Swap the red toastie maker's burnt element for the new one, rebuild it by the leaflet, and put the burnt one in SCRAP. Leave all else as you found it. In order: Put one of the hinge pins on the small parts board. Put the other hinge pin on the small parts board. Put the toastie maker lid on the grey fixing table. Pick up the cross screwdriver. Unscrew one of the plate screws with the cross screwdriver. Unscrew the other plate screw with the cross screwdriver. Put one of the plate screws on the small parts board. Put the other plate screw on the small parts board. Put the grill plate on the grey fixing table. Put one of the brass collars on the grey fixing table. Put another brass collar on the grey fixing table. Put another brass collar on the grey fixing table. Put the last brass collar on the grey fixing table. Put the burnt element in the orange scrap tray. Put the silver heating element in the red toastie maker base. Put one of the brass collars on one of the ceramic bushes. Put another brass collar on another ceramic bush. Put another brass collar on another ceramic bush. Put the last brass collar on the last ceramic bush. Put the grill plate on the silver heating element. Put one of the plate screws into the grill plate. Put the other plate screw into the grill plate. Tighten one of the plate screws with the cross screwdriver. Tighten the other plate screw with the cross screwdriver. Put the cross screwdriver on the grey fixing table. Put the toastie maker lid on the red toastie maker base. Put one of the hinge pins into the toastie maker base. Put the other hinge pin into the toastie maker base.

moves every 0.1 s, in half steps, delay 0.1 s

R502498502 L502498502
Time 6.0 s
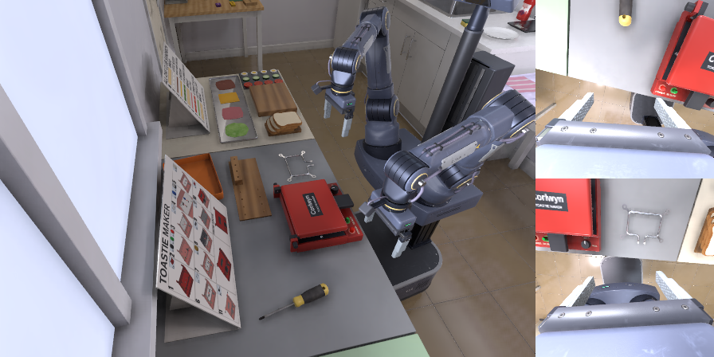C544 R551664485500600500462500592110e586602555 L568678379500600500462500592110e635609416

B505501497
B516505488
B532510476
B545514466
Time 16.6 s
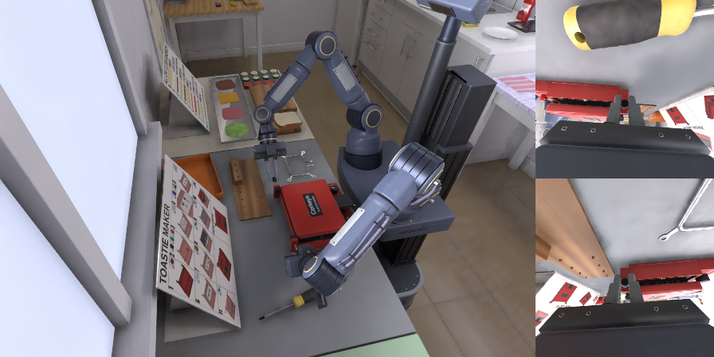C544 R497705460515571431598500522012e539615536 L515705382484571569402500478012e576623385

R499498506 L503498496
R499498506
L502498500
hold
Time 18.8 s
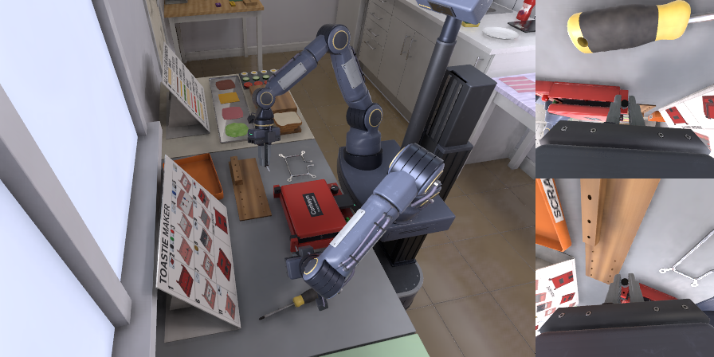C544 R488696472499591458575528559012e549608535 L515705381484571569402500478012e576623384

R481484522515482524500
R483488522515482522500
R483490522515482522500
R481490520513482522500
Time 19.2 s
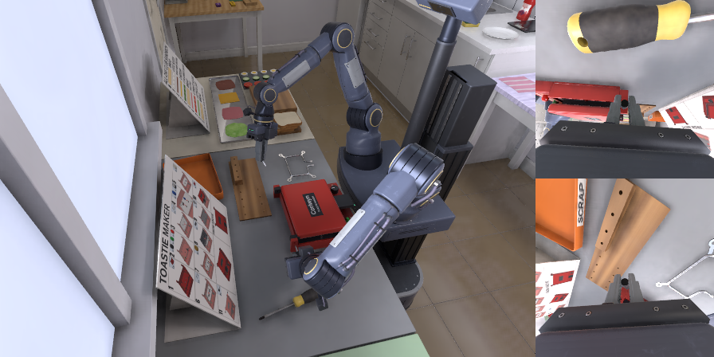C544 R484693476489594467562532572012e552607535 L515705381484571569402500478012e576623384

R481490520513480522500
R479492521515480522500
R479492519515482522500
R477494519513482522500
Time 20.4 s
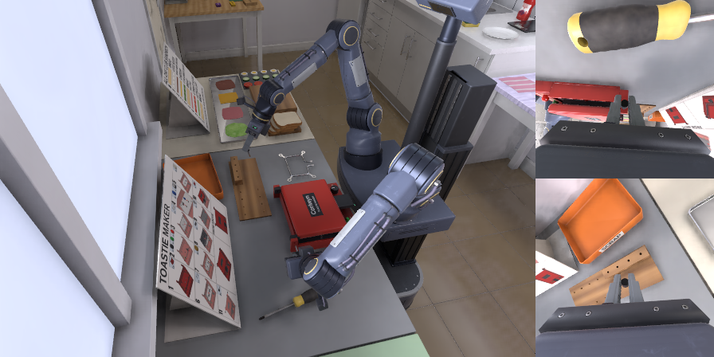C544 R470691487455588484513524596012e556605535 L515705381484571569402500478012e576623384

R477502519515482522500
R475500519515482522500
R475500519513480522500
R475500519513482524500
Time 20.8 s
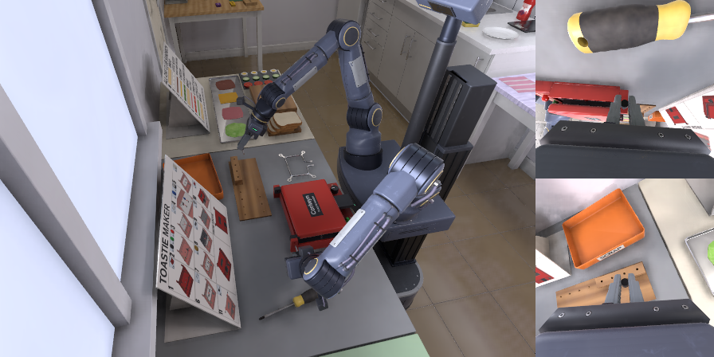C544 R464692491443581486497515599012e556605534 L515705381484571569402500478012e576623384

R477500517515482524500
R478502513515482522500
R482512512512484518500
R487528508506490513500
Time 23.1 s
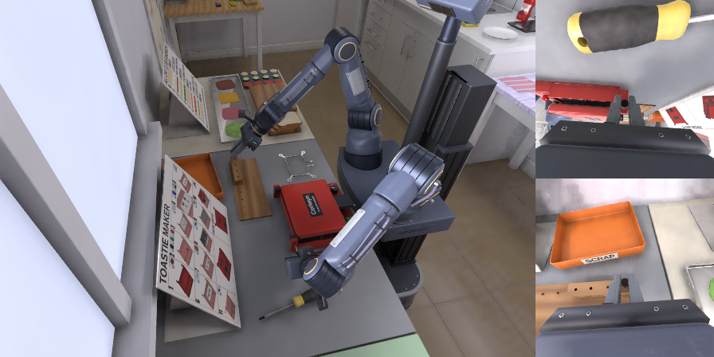C544 R457704494431570484478500598012e552608517 L515705381484571569402500478012e576623384

R502510502
R500508502
R500508502
R500508502
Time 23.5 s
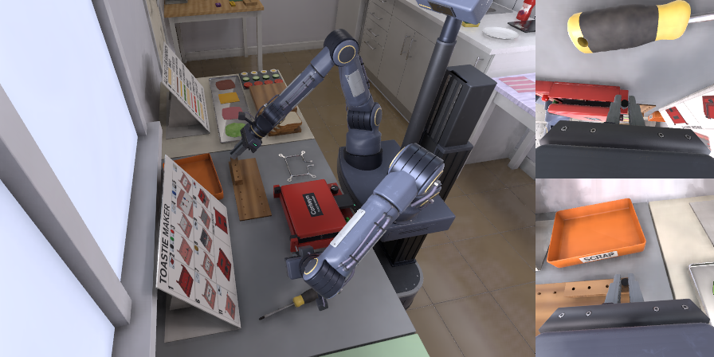C544 R457706494431571484478500598012e552609515 L515705381484571569402500478012e576623384

R502508502
hold
R502502502
hold
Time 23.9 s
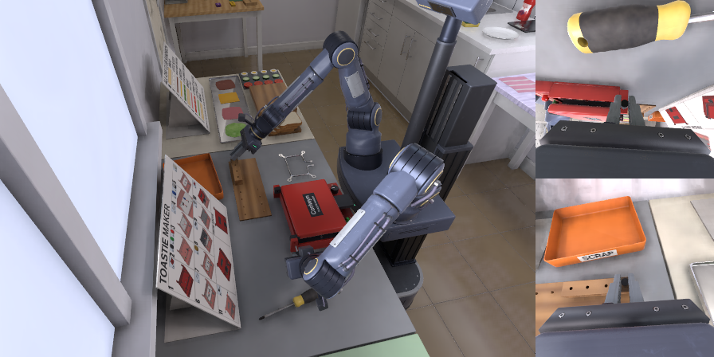C544 R457707494431570484478500598012e551610513 L515705381484571569402500478012e576623384

hold
R502500500500500500514
R502500500500500500512
hold
R502500502
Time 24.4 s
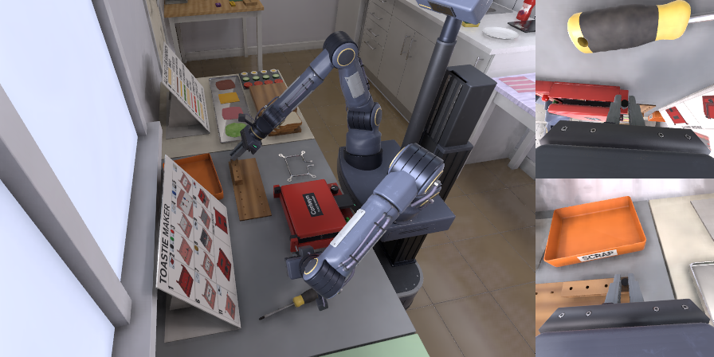C544 R457707494431570484478500598012e551610513 L515705381484571569402500478012e576623384

hold
hold
hold
hold
R504496503 L502492502498502502500
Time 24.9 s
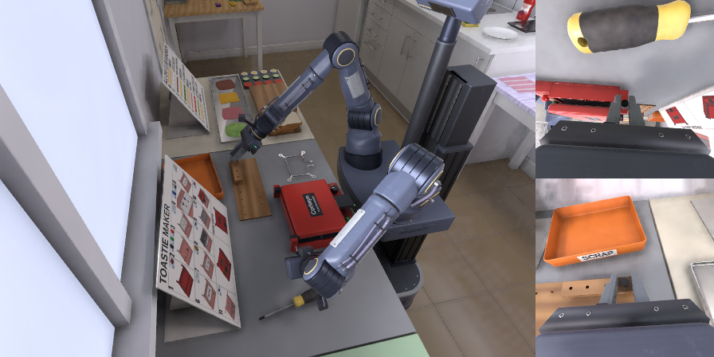C544 R457708494431570484478500598024e551610513 L515705381484571569402500478012e576623384

L502484502495504503500
R508494503 L500470500489510507500
R509492505 L498458498484514510500
R511488506 L496448497482516514500
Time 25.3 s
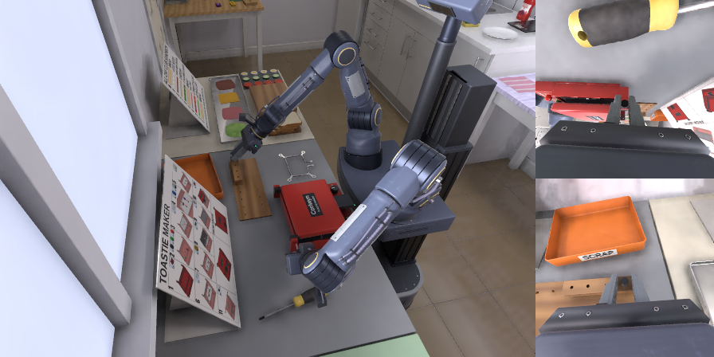C544 R458707494431570484478500598024e552609514 L515699380485575565401494484012e578620387

R513486506 L496444499480518515500
R516484504 L497446504478520515500
R518480504 L497450510478520515500
R521478507 L492458517478520515500
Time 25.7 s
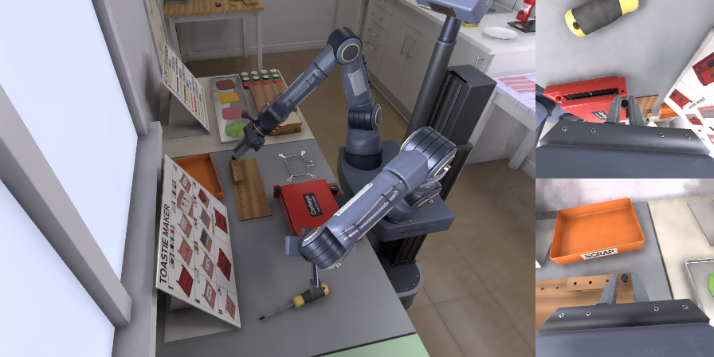C544 R461703495431570484478500598024e556607517 L514689381485582555402482500012e583615391

R525476510 L486464526478520515500
R526474514500500498500 L483472538478520515500
R529474520501500496500 L481480548478520515500
R530476528501500492500 L478488558477520517500
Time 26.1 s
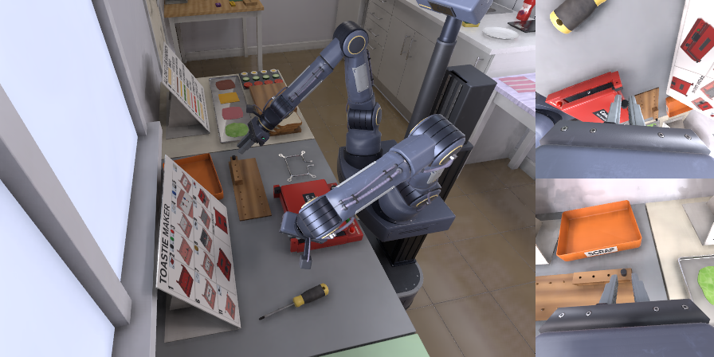C544 R466698498432571485478500598024e561604525 L510683387483588544405473517012e588611396

R532476533502500488500 L475494563479520517500
R531476539502502486500 L475496567480520515500
R535474541502500486500 L475496567478520515500
R537476539504500486500 L473496565477518517500
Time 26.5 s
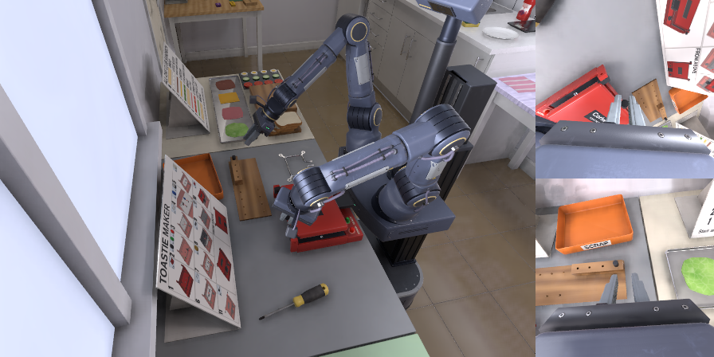C544 R472694505438577486479501598024e566603542 L505683401479592532412467535012e591608401

R537478539504500486500 L473496563477518517500
R537476539504500486500 L473498565478520515500
R535476541502500486500 L473498565478520515500
R537474541502500486500 L473500567480520515500
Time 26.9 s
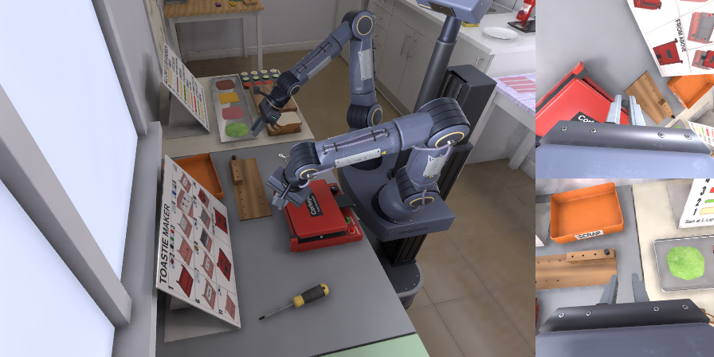C544 R480689513446583488478500598024e573603552 L499682414472594521422465552012e591606405

R539474542502500486500 L473500567480520515500
R541474540504500484500 L473500567478520515500
R539476540504500484500 L473498565477520517500
R539478538504500486500 L473498563477520517500
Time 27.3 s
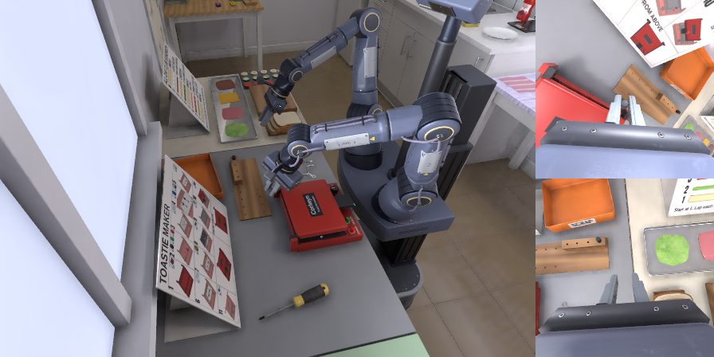C544 R487684522455589490478500598024e580604559 L492682427464593511435466568012e588605409

R539478538502500486500 L475498565480520515500
R541476536502500484500 L473498567480520515500
R542476534505500480500 L471498565477520517500
R544476532505500478500 L469498564477520517500
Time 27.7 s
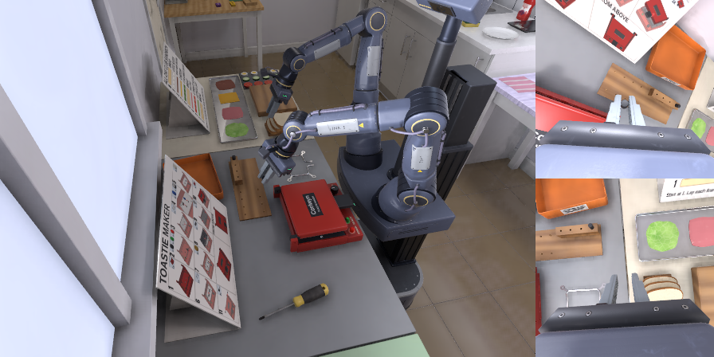C544 R495679529465593491478501598024e586605563 L487682441455589503449472581012e584605415

R544476534505500478500 L469500564478520515500
R542478530505500478500 L469502564480518515500
R541480526505500478500 L466504568482516516500
R539482522505500480500 L464508570484516514500
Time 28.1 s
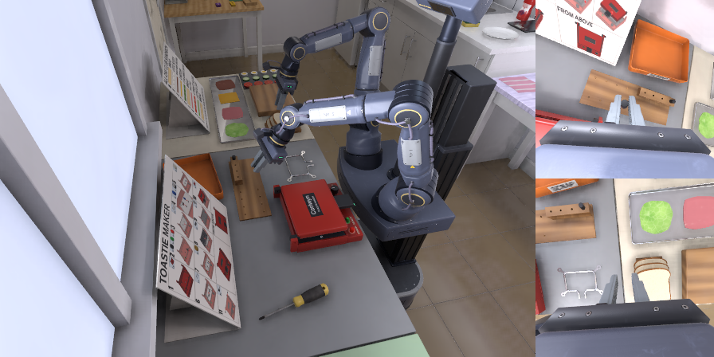C544 R504675535479598494478501598024e589606565 L480683454446584496462480590012e577606424

R538486519504500482500 L460512573484516512500
R536488517504500484500 L460516573484514512500
R530488514504500486500 L460518569484514512500
R528488514504500488500 L460520569484514512500
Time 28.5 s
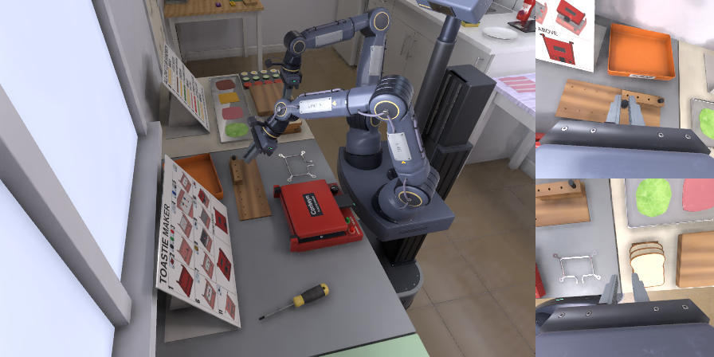C544 R511672539490599497478501598024e590606566 L471687469439579493474488596012e569609437

R524490513504500488500 L458522567484514512500
R523490511503500490500 L458522567484516512500
R519492507501500492500 L463524562484516512500
R516494504501500494500 L474534545488510511500
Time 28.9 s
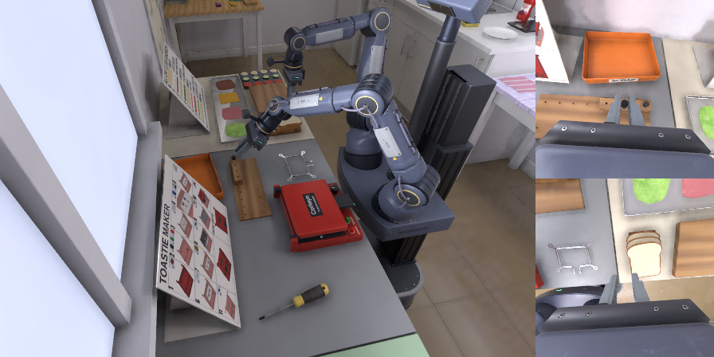C544 R515670542497600499478501598024e591606566 L462692483432573491484498599012e562615450

R512494504501502494500 L484544528495506507500
R508496503 L492538511
R506496501502500498500 L500524502
R506498501 L502510498500500500500
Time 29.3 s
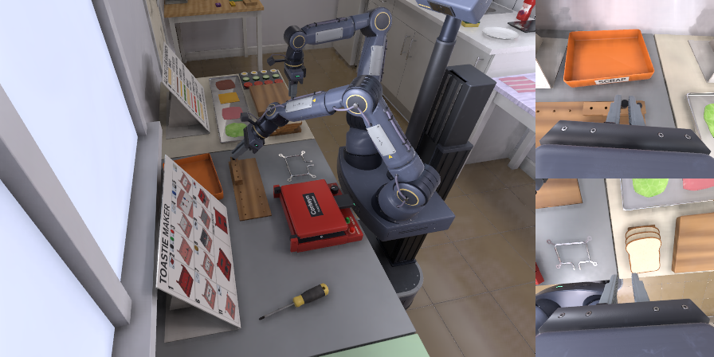C544 R516670543500600499479501598024e591606566 L460699487430570491487500599012e560619456

hold
hold
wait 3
R503498496 L503498496
hold
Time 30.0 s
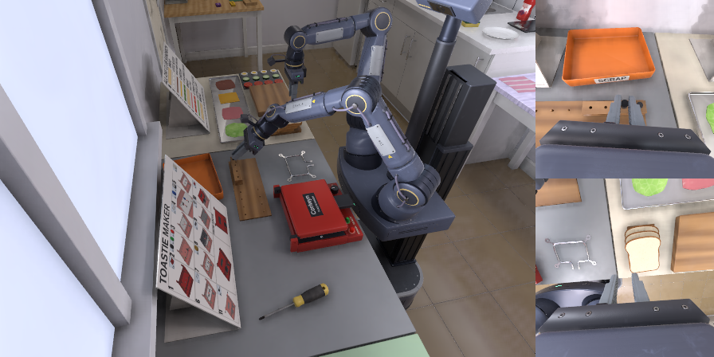C544 R516670543500600500479500598024e591606566 L460700487430571491487500599012e559619457

R503498496 L503498496
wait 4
L501500496
L499502496
L499506496500498500500
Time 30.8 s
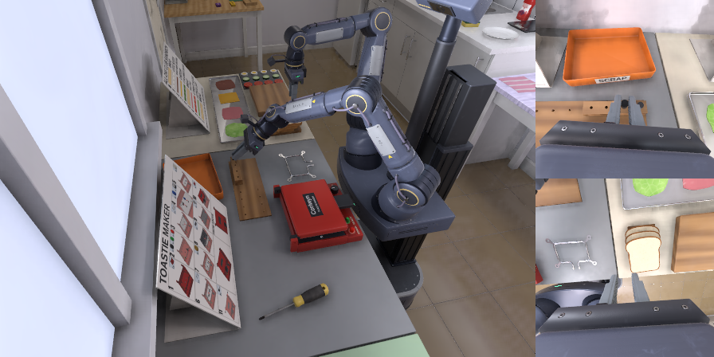C544 R516670543500600500479500598024e591606566 L459700486430571491487500599012e559619456

L498508498
L500508498
L502508498
L504508499
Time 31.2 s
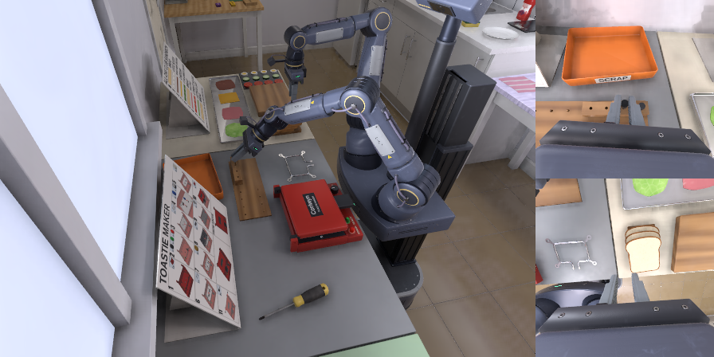C544 R516670543500600500479500598024e591606566 L459702486430571490486500599012e558620457

L504510499
L502510498
L502510498
L502508498
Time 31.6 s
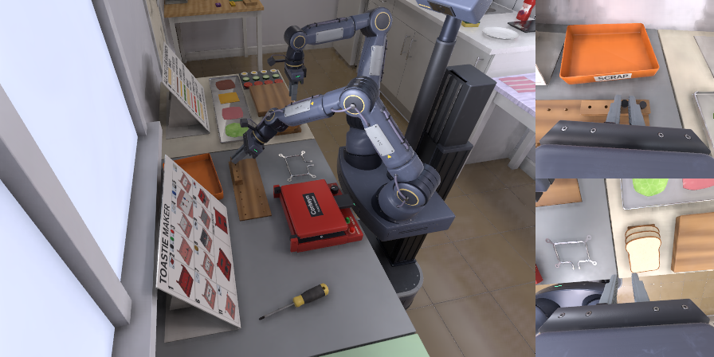C544 R516670543500600500479500598024e591606566 L459704486430571490486500599012e558621459

L502508498
L502508498
L502508498
L502506498
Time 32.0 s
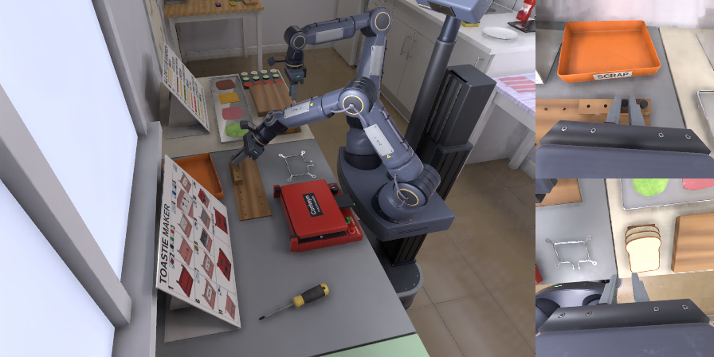C544 R516670543500600500479500598024e591606566 L459706486430571490486500599012e558622459

hold
L502500498
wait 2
L502498498500500500515
L502498498500500500511
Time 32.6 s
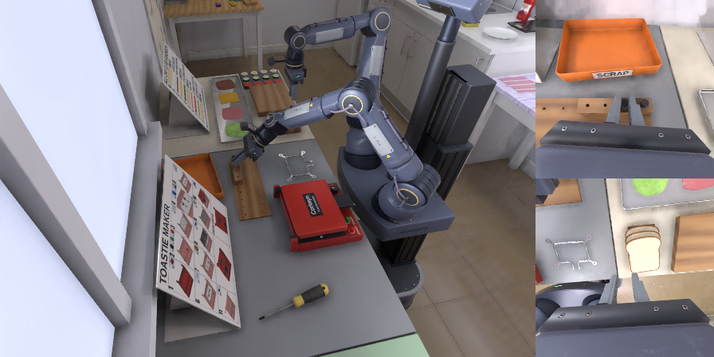C544 R516670543500600500479500598024e591606566 L459707486430571490486500599012e558622460

hold
hold
hold
hold
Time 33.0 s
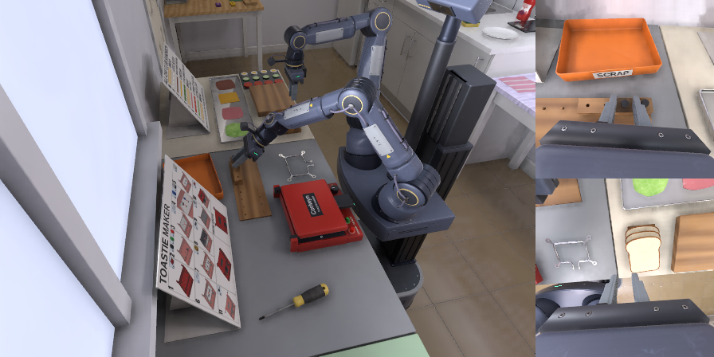C544 R516670543500600500479500598024e591606566 L459707486430571490486500599024e558622460

hold
hold
L506494499
L512488500
L522476501e514484486
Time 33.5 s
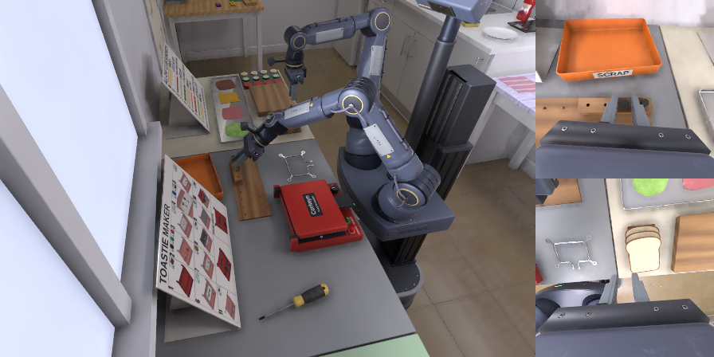C544 R516670543500600500479500598024e591606566 L460706486430571490486500599023e558621459

L530468504
L526470502
L518480500
L510490497
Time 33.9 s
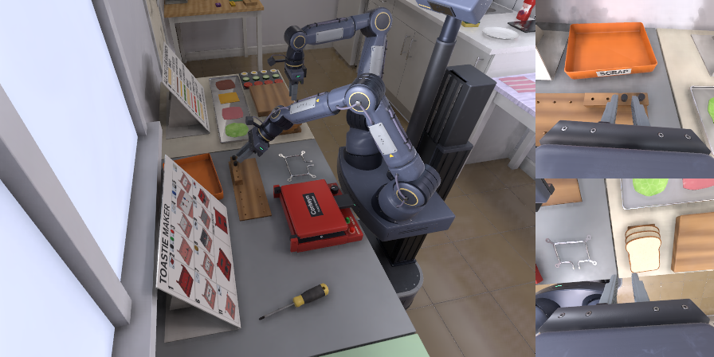C544 R516670543500600500479500598024e591607566 L464701486430571490486500599023e562618457

hold
hold
hold
L507496495500500498540
L516492488501500496500
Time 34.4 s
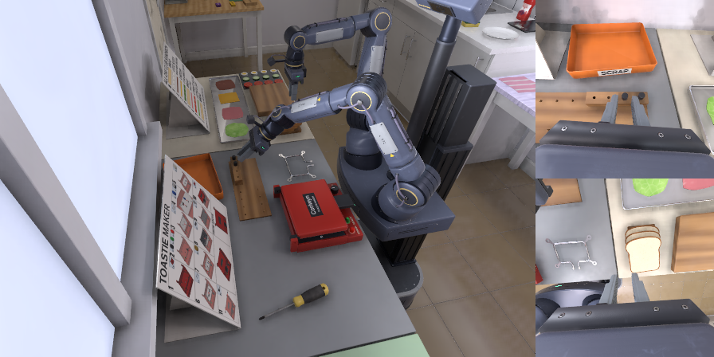C544 R516670543500600500479500598024e591606566 L465701486430571490486500599023e563617456

L529486478501500492500
L545480470502500486500
L556474461504498482500
L563470456504498482500
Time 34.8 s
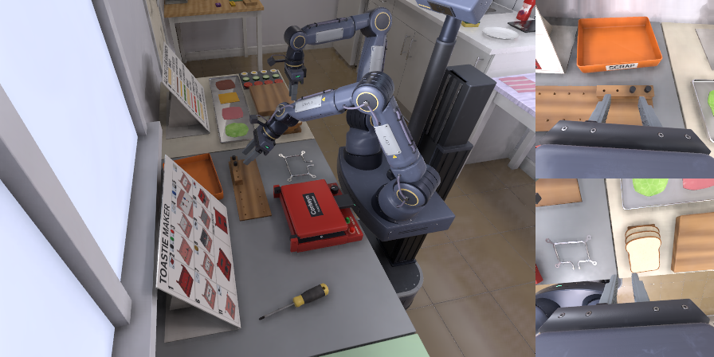C544 R516670543500600500479500598024e591606566 L473697481437577491486500599063e566612448

L567468455503498480500
R502498498 L567468455503498478500
L565466454503498478500
L563466452503496480500
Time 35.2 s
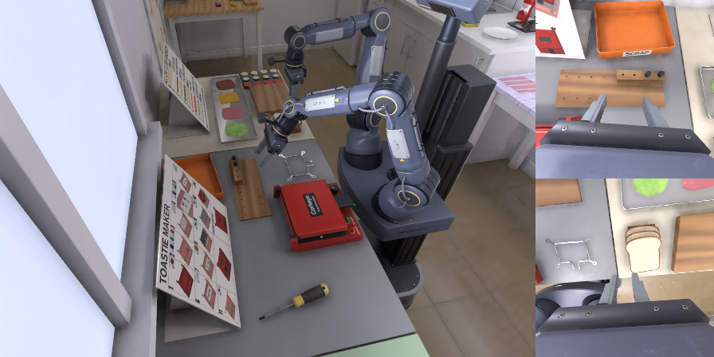C544 R516670542500600500479500598024e591606566 L486691472448585493485499599063e574607434

L565466451503496480500
L567470453503498480500
L569474451503498478500
L569480453503498478500
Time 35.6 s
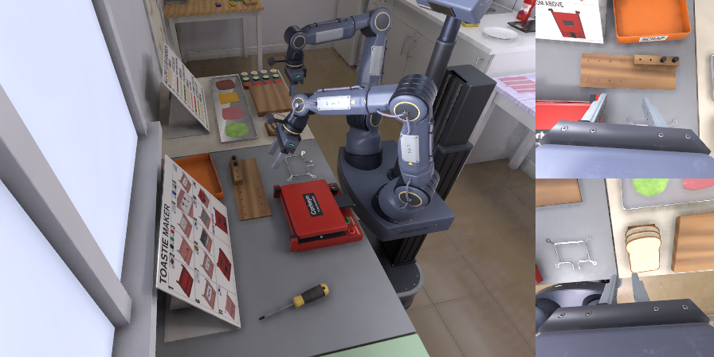C544 R516670542500600500479500598024e591606566 L500684462460592494483499599063e584604424

L571484453503498478500
L575488454503498480500
L573490454502498482500
L573492452502498484500
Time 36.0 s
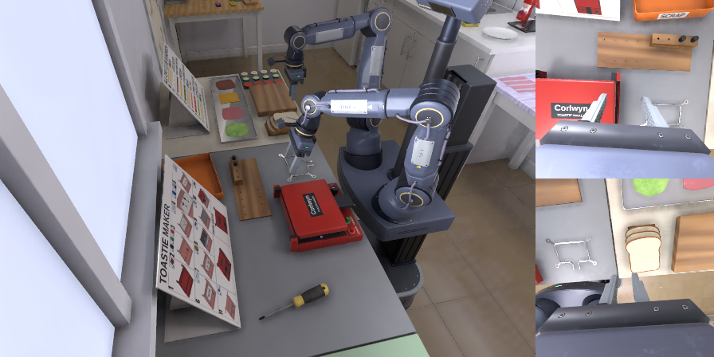C544 R516670542500600500479500598024e591606566 L514682453473596495482500598063e594602416

L573496454502498484500
L575502456502498484500
L575508456502498484500
L575510456502498484500
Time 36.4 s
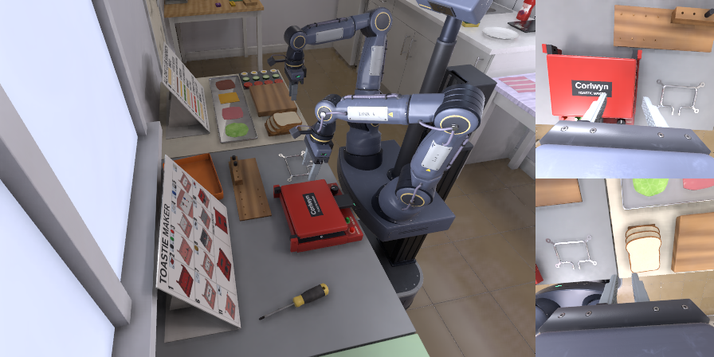C544 R516670542500600500479500598024e591606566 L529682444483599497481500598063e605603409

L575510454502498484500
L575510454502498484500
L575514456502498482500
L572518460502498482500
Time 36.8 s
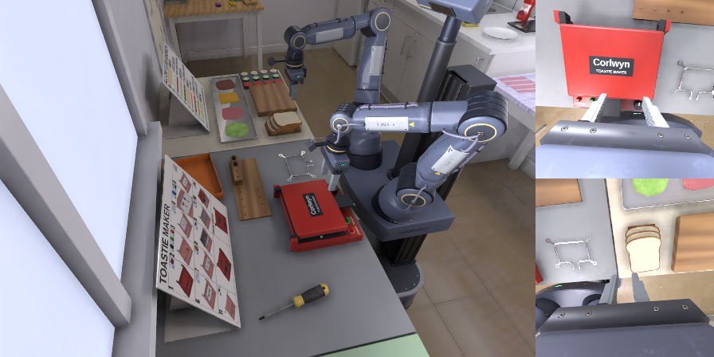C544 R516670542500600500479500598024e591606566 L544685434495600499479500598063e616604405

L550532473502498488500
L529542484
L509538493
L502526498
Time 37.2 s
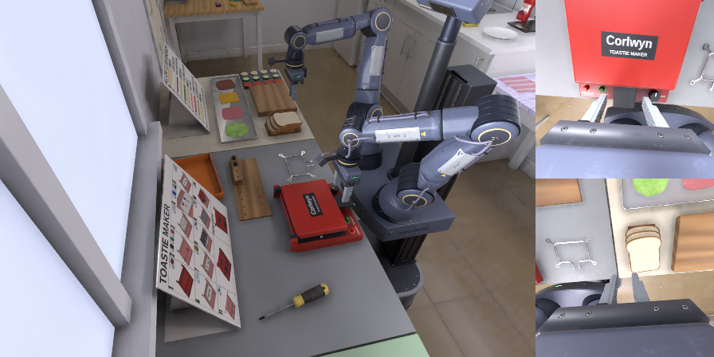C544 R516670542500600500479500598024e591606566 L551692430500600500478500598063e619605404

L500514500
hold
hold
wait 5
L500502500
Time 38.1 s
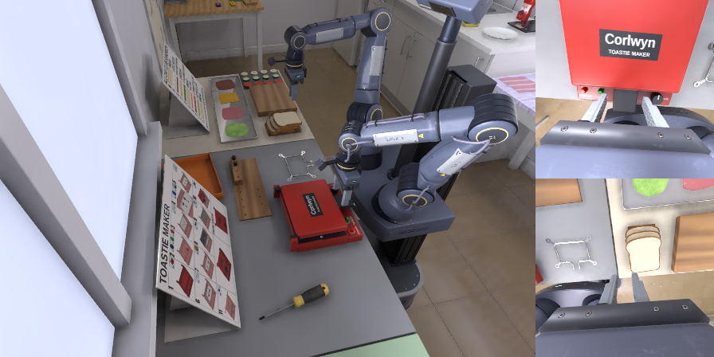C544 R516670542500600500479500598024e591606566 L551694430500600500478500598063e618605404

L500506500
L502514500
L502520500
L502524502
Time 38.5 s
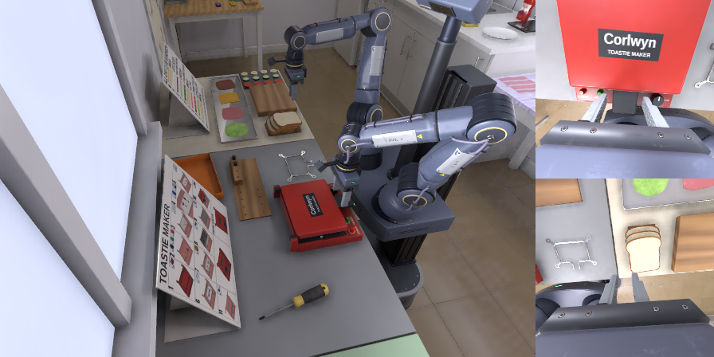C544 R516670542500600500479500598024e591606566 L551696430500600500478500598063e616604405

L502526502
L504526501
L504524501
L502516500
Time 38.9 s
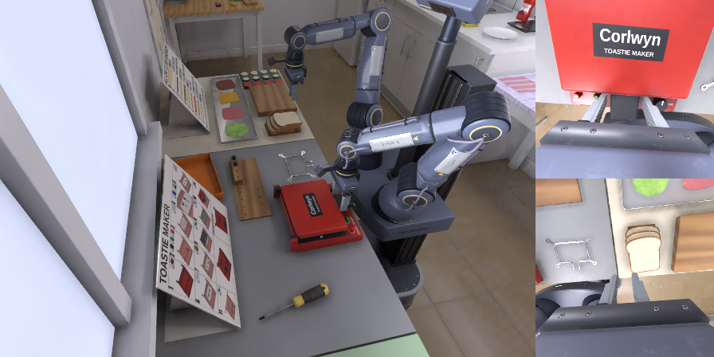C544 R516670542500600500479500598024e591606566 L551702431500600499478501598063e614604406

L502508500
L502504500
hold
hold
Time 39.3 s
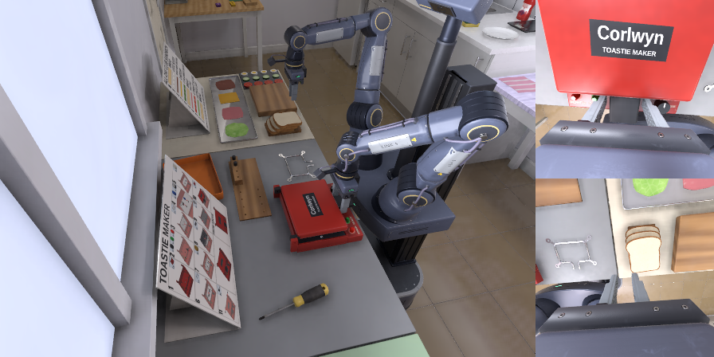C544 R516670542500600500479500598024e591606566 L551703431500600500478500598063e613604406

hold
L502498500500500502460
L502498500500500500460
L502498500500500500460
hold
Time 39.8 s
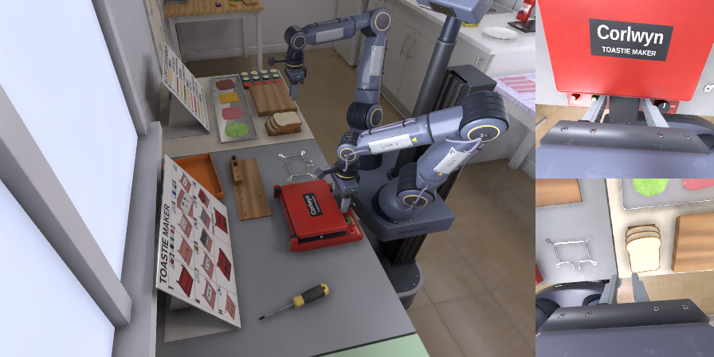C544 R516670542500600500479500598024e591606566 L551703431500600499478500598058e613604406

L502500500500500500460
L502500500500500500490
L502500500500500500490
L502500500500500500490
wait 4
L502498500
hold
L502494500
L500490500
L500486500
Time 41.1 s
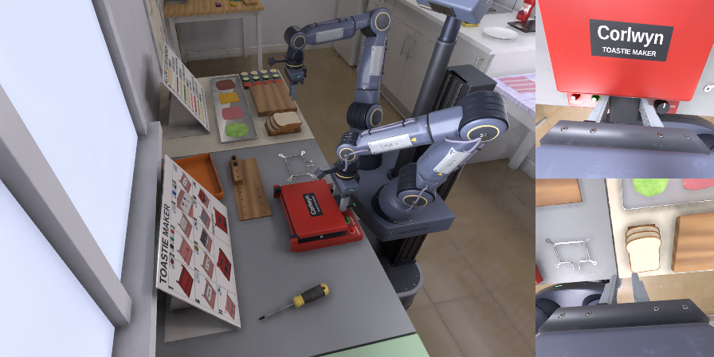C544 R516670542500600500479500598024e591606566 L551703431500600500478500598052e613604406

L502484500500500502500
L502484500
L502484500
L504484501
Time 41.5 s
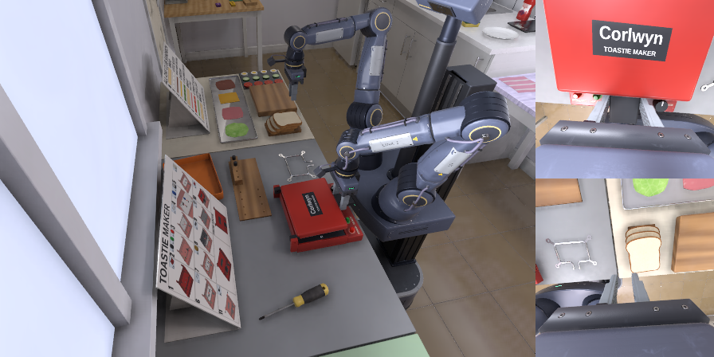C544 R516670542500600500479500598024e591606566 L551700431500600500478500597052e614604405

L504484501
L504484501
L506484501
L506484501
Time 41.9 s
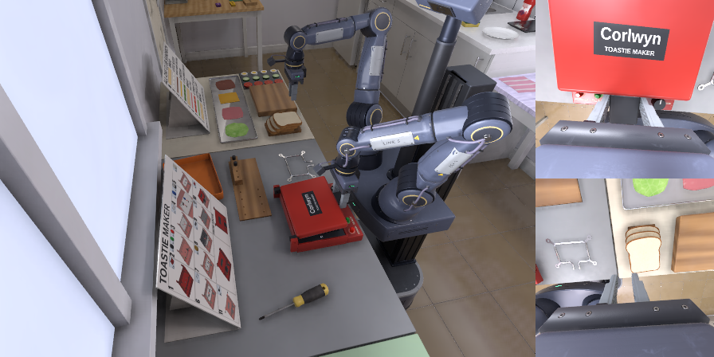C544 R516670542500600500479500598024e591607566 L550698431500600500478500598052e616604405

L508484501
L508484501
L508484501
L508484503
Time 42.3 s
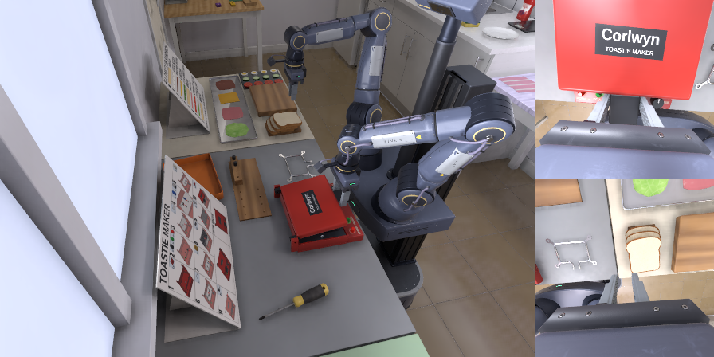C544 R516670542500600500479500598024e591607566 L550696431500600500478500598051e617604405

L506484503
L506486503
hold
hold
